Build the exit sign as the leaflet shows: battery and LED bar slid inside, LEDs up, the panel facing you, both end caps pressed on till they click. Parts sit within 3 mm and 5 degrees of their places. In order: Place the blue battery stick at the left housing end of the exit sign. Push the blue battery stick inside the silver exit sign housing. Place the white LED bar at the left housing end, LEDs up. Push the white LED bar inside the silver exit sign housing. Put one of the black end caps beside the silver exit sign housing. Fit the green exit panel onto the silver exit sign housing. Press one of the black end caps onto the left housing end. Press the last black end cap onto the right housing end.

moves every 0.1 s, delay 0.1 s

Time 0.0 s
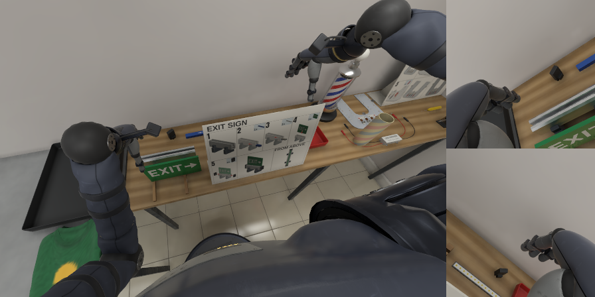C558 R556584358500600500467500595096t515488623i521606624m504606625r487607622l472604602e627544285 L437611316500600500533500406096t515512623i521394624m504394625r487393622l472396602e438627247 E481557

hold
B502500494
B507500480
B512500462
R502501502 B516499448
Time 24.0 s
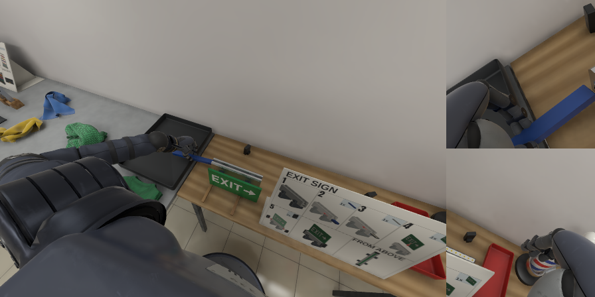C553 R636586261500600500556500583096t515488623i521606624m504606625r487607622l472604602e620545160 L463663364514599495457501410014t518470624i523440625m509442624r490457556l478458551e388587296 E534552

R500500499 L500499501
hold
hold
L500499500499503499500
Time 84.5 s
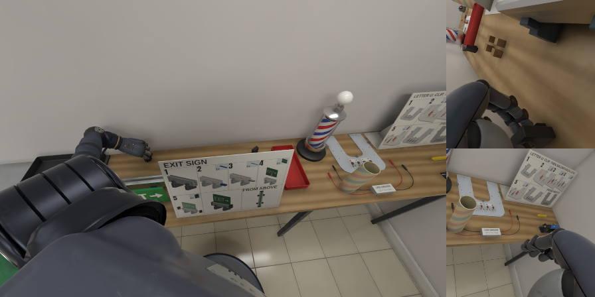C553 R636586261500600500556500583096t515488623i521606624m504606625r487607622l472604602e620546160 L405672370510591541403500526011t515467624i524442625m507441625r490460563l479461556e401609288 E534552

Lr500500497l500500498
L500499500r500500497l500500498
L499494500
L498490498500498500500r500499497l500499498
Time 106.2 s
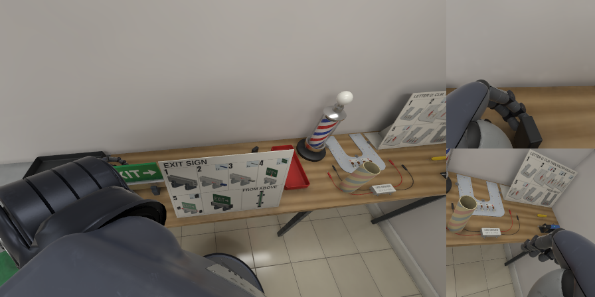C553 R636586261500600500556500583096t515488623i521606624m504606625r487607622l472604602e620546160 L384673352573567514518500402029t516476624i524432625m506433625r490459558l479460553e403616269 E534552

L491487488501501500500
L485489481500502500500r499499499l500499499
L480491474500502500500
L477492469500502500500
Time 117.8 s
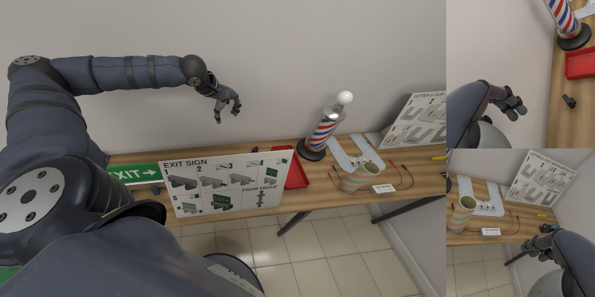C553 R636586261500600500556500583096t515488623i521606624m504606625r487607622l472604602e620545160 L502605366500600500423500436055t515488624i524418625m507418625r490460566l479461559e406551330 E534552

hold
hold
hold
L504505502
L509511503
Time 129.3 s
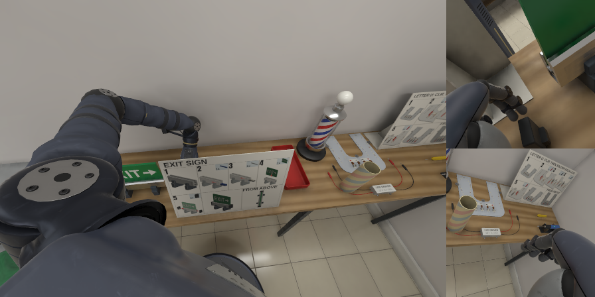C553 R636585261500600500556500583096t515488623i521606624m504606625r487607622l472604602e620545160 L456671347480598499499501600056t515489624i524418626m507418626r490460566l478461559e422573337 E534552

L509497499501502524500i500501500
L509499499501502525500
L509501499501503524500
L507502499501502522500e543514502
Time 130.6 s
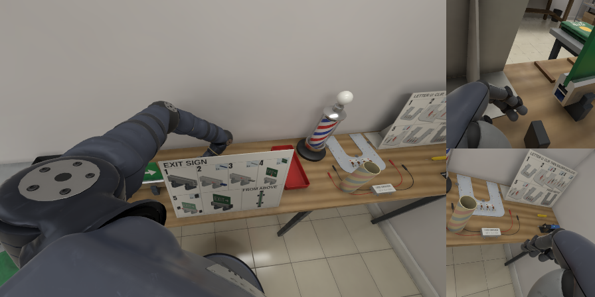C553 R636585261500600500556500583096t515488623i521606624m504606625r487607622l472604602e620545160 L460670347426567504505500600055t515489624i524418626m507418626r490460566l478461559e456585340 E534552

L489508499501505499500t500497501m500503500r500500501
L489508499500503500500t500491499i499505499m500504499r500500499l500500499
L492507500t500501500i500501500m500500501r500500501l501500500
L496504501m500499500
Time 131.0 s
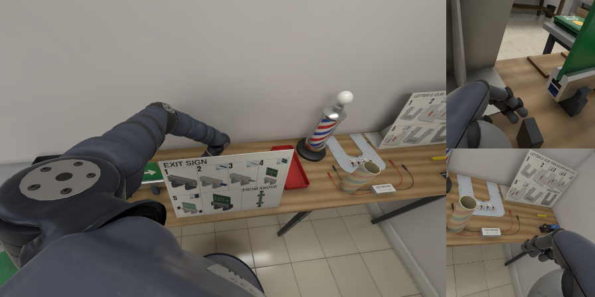C553 R636585261500600500556500583096t515488623i521606624m504606625r487607622l472604602e620545160 L457673347426567507510499600045t515482624i523423625m506422625r490460566l478461559e454585340 E534552

L499501500m500499500l500500501
hold
Lt500495500i500505500m500505500
hold
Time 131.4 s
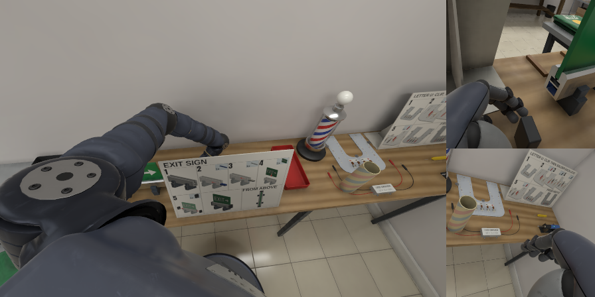C553 R636585261500600500556500583096t515488623i521606624m504606625r487607622l472604602e620545160 L456674347426567507510499600049t515485624i524422626m506421625r490460567l479461560e454586340 E534552

Lt500495500i500506500m500505500
Lt500496500i500506500m500505500
Lt500496500i500506500m500505500
Lt500496500i500506500m500505500
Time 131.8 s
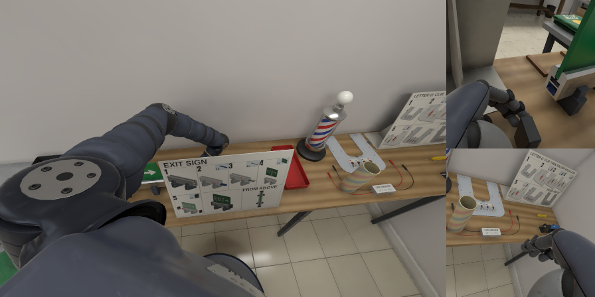C553 R636585261500600500556500583096t515488623i521606624m504606625r487607622l472604602e620545160 L456674347426567507509500600035t515479624i524430626m506428625r490460567l478461560e454586340 E534552

Lt500496500i500506500m500505500
Lt500501500i500501500m500505500
Lt500494499i499504499m500502499r500500499l500500499
Lt501484497i499507498m500505498r500500497l501500497
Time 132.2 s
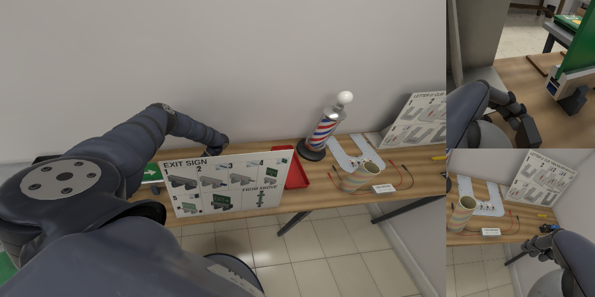C553 R636585261500600500556500583096t515488623i521606624m504606625r487607622l472604602e620545160 L456674347426567507509500600032t515479625i524433626m506433626r490460567l478461560e454586340 E534552

Lt502475493i498511496m499508496
Lt502475493i498512496m499509496r500500497l501500497
Li498514496m499511496r500500497l501500497
Lr500500497
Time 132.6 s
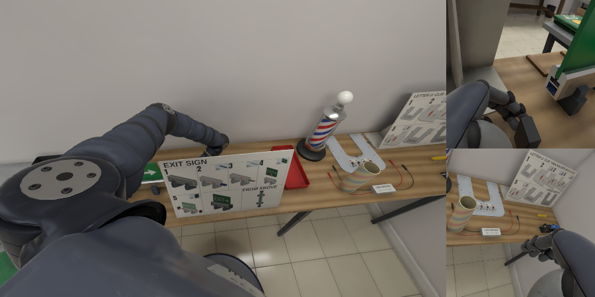C553 R636585261500600500556500583096t515488623i521606624m504606625r487607622l472604602e620545160 L456674347426567507509500600028t515476624i523433625m506432625r490460563l479461556e454586340 E534552

Lr500500497l500500498
Lr500500497l500500498
hold
L500498500r500499497l500499498
L498492499
L495485497500498500500
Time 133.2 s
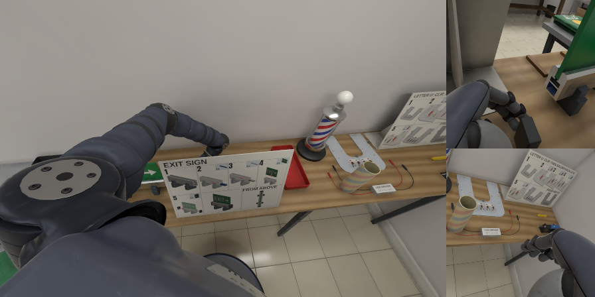C553 R636585261500600500556500583096t515488623i521606624m504606625r487607622l472604602e620545160 L456674347426567507510500600028t515477624i523433626m506433625r490460558l479460553e454586340 E534552

L488482491500493500500
L482483484500489500500t502476493r500499499l500499499e469483503
L483486479500488500500e470485501
L488490478500489500500
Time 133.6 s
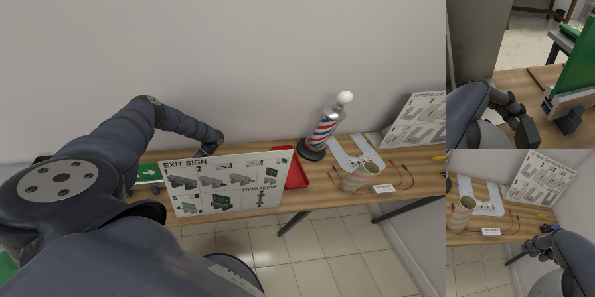C553 R636585261500600500556500583096t515488623i521606624m504606625r487607622l472604602e620545160 L451667342426567501500499600028t515477624i523433626m506433625r490459557l479459552e444580342 E534552

L492495483500492500500r499499499l500499500
L493499490499496500500
L496500496
hold
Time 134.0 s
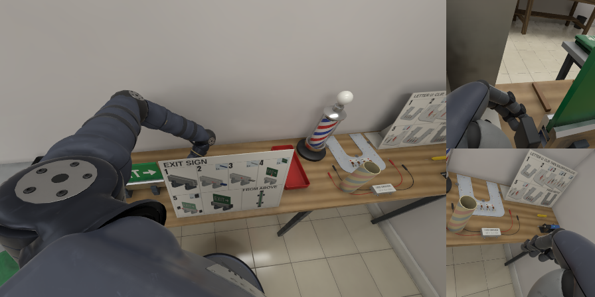C553 R636585261500600500556500583096t515488623i521606624m504606625r487607622l472604602e620545160 L447664335426567492489499599028t514476624i523433626m506433625r490458556l478458551e435577341 E534552

hold
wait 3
L499500500
hold
hold
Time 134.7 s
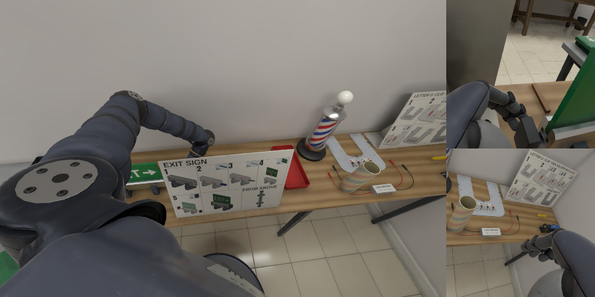C553 R636585261500600500556500583096t515488623i521606624m504606625r487607622l472604602e620545160 L446664334426567491488500599028t514476624i523433626m506433625r490458556l478458551e435577341 E534552

L500500500
L499500500501499500500
L496500500503499500500
L494500500
L494500500501500500500
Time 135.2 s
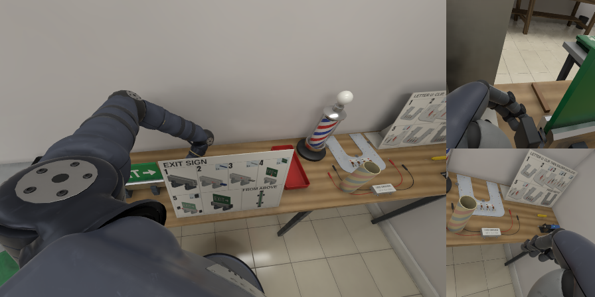C553 R636585261500600500556500583096t515488623i521606624m504606625r487607622l472604602e620545160 L445664334426567492488498599028t514476624i523433626m506433625r490458556l478458551e434576340 E534552

L495500499
L495500499
L495500499
L493501499
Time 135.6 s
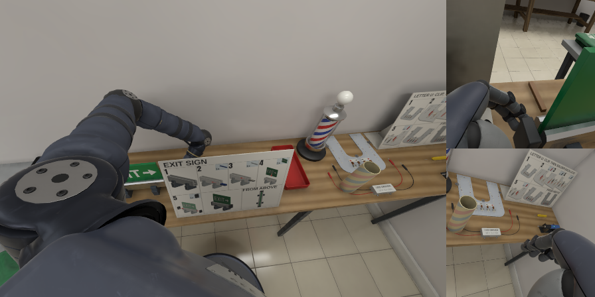C553 R636585261500600500556500583096t515488623i521606624m504606625r487607622l472604602e620545160 L443664334427568493488497599028t514476624i523433626m506433625r490458556l478458551e432576340 E534552

L491500499
L491500499
L491500499
L490501499
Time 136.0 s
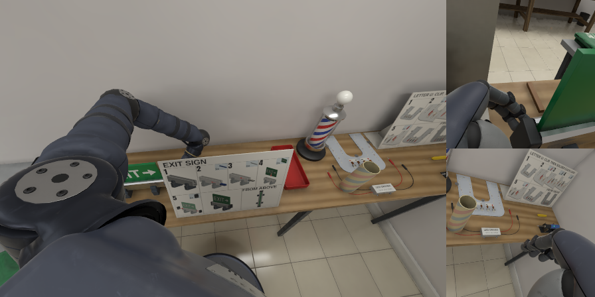C553 R636585261500600500556500583096t515488623i521606624m504606625r487607622l472604602e620545160 L442664334427568493488497599028t513477624i523434625m505433624r490458556l478458551e430575340 E534552

L490501499
Lt506475493i499512497m500510497r500499500
L491501499500500501500
hold
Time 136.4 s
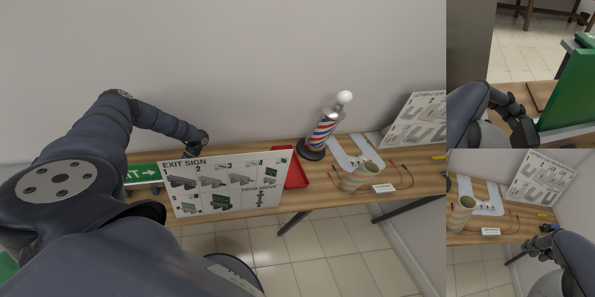C553 R636586261500600500556500583096t515488623i521606624m504606625r487607622l472604602e619545160 L440664334427568493487497599028t512477624i523434625m505433625r490458556l478458551e429575339 E534552

hold
L495501500
L497501500
L499501500t507475493
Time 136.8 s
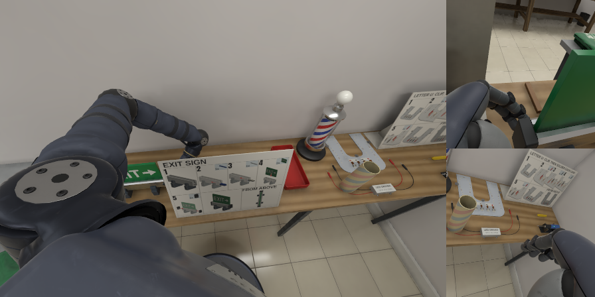C553 R636586261500600500556500583096t515488623i521606624m504606625r487607622l472604602e619545160 L440664334427568493487497599028t512476624i523434626m506433625r490457556l478458551e429575339 E534552

L501501500
L502501500
L504501500
hold
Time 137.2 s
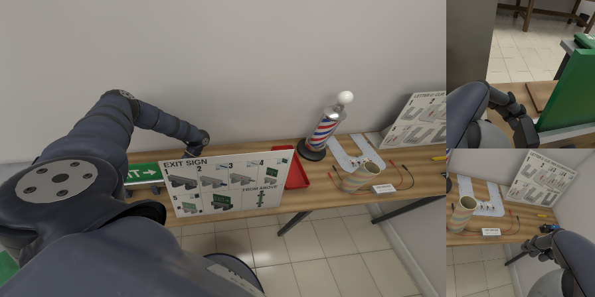C553 R636585261500600500556500583096t515488623i521606624m504606625r487607622l472604602e620545160 L442664334426567493488497599028t514477624i523434626m506433625r490457556l478458551e430575340 E534552

L499500500
hold
L500500500
hold
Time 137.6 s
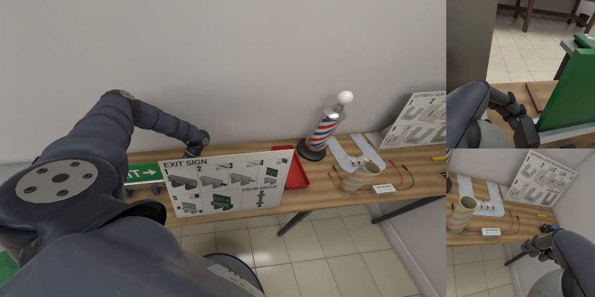C553 R636585261500600500556500583096t515488623i521606624m504606625r487607622l472604602e620545160 L442664334426567493488497599028t514477624i523434626m506433625r490457556l478458551e430576340 E534552

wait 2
Lt503485497i499508498m500507498
Lt501497500i500501500m500501500
R500500501 Lt500501500i500499500m500499500
Lt500502500i500497500m500497500
Lt500503500i500496500m500496500
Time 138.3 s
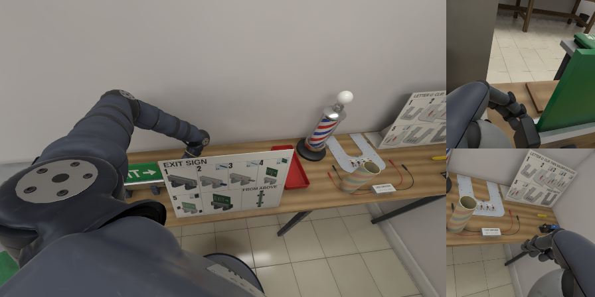C553 R636585261500600500556500583096t515488623i521606624m504606625r487607622l472604602e620544160 L442664334426567493488497599031t514478625i524433626m506431626r490457556l478458551e430576340 E534552

Lt500505500i500492500m500494500r500501501l500501501
Lt501509500i500488500m500490500r500500503l500500503
Lt501506499i500491499r500502506l500501504
Lr500501503l501502506
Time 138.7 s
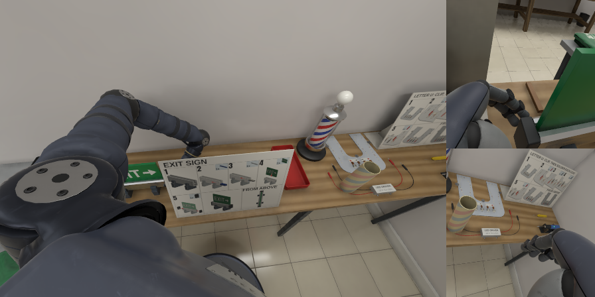C553 R636585261500600500556500583096t515488623i521606624m504606625r487607622l472604602e620544160 L442664334427567493487497599044t514484625i524424626m506424626r490458557l478458552e430575340 E534552

Lt500501500r500503504
L501498500r500502503l500500502
L507493500r500501503l500500502
L512486502r500500502
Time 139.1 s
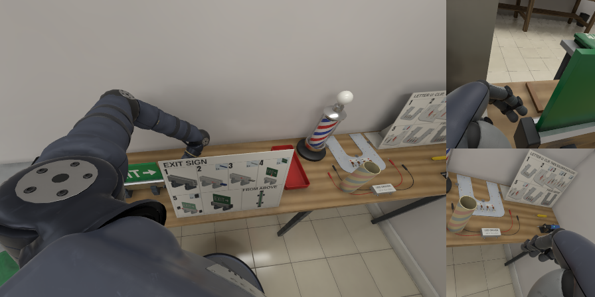C553 R636585261500600500556500583096t515488623i521606624m504606625r487607622l472604602e620544160 L442664334427567493487497599053t515487624i524419625m506419626r490461563l478460558e430575340 E534552

L515480505
L515474508r500499501
L516468511r500499501
L516464512l501501500
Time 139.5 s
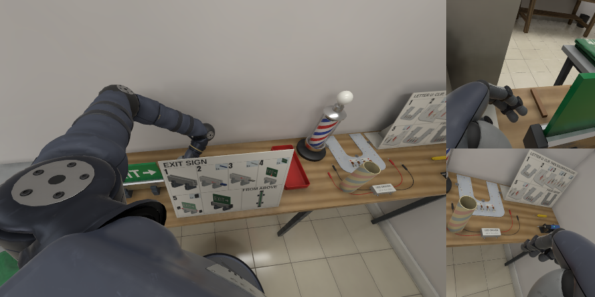C553 R636585261500600500556500583096t515488623i521606624m504606625r487607622l472604602e620544160 L448655336427568493488497599053t514487625i524419625m506419626r490460565l478460559e431572341 E534552

L517465510e504484505
L515469508e505485504
L511476506
L507485504
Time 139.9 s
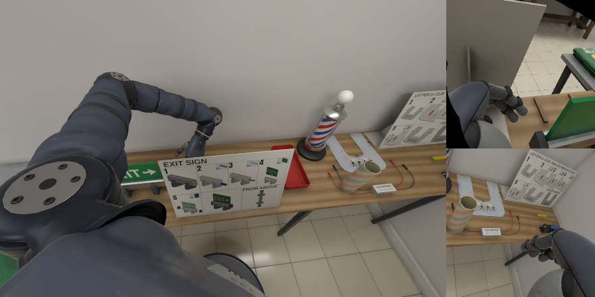C553 R636585261500600500556500583096t515488623i521606624m504606625r487607622l472604602e620544160 L455640341427568493488497599053t515487625i524419625m506419626r490460566l479461559e432565343 E534552

L503494502
hold
hold
hold
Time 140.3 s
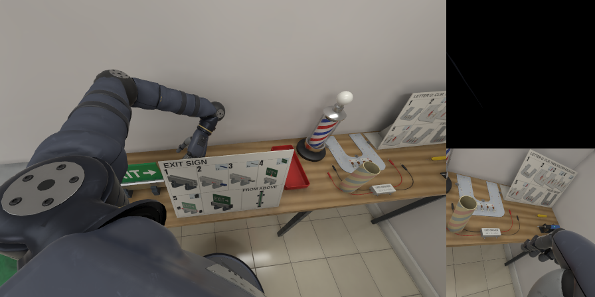C553 R636586261500600500556500583096t515488623i521606624m504606625r487607622l472604602e620544160 L457636342427568493487497599053t515487625i524419625m506419626r490460566l479461559e433564343 E534552

hold
hold
hold
hold
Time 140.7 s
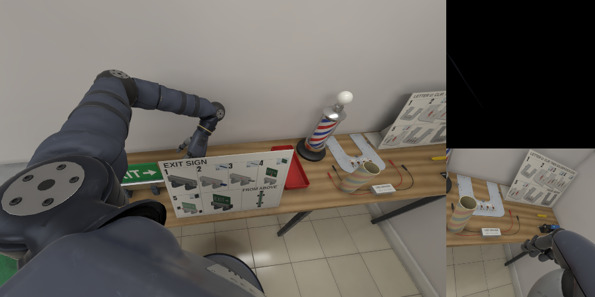C553 R636586261500600500556500583096t515488623i521606624m504606625r487607622l472604602e620544160 L457636342427567493487497599053t515487625i524419625m506419626r490460566l479461559e433564343 E534552

hold
hold
hold
hold
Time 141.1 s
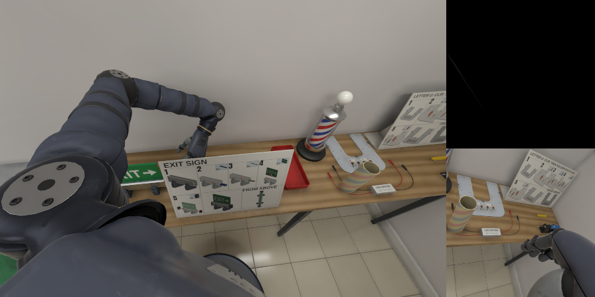C553 R636586261500600500556500583096t515488623i521606624m504606625r487607622l472604602e620544160 L457636342427567493487497599053t515487625i524419625m506419626r490460566l479461559e433564343 E534552

done
